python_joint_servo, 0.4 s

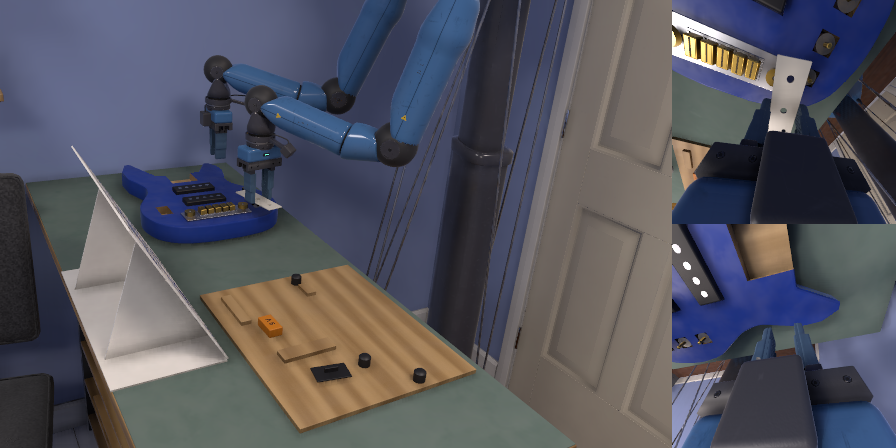R joints 7 15 91 0 -105 -25, 521 -273 109, 0 0 -100, 30 -95 0, 29. L joints -30 9 96 -1 -105 -30, 434 14 94, 0 1 -100, -86 -51 -1, 37. Torso joints 819. Base. Camera 569 1451 652, -21 -90 -40, -98 19 7
right.servo_j([0.130, 0.257, 1.583, 0.001, -1.837, -0.431])
right.gripper.move(0.029)
left.servo_j([-0.525, 0.150, 1.679, -0.013, -1.831, -0.515])
left.gripper.move(0.037)
torso.move(0.819)
base.move(0.000, 0.000, 0.000)

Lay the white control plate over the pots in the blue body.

left.servo_j([-0.663, 0.300, 1.478, -0.007, -1.778, -0.544])
left.gripper.move(0.024)
